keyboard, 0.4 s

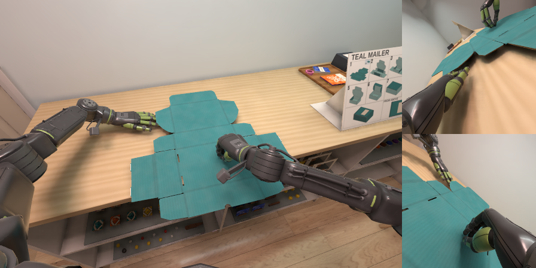R 73 494 375, -14 94 30, -39 -33 86, 0, tips 15 39 124, 21 54 125, 4 54 125, -12 53 122, -27 54 109. L -258 555 529, 24 97 8, -92 25 -31, 28, tips 56 -104 75, 26 -141 100, 4 -153 102, -18 -145 98, -40 -123 85. Base. Head 12 46. Camera 1379, 0 72 69, 100 0 0

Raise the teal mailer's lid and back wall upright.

R> d1 f17 w1 x1 thumb 2 20 -8 index -1 -10 -4 middle 0 -7 -2 ring 0 -2 0
